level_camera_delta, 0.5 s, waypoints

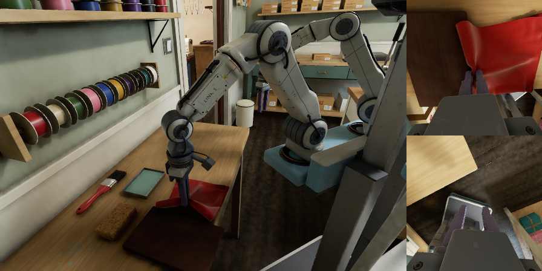R 277 404 1004, 0 100 -1, 78 0 63, 30. L -73 468 470, 0 100 0, 31 0 95, 7. Camera 537, -2 48 88, 100 4 0

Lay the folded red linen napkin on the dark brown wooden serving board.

R500500500 L462512397500507500501
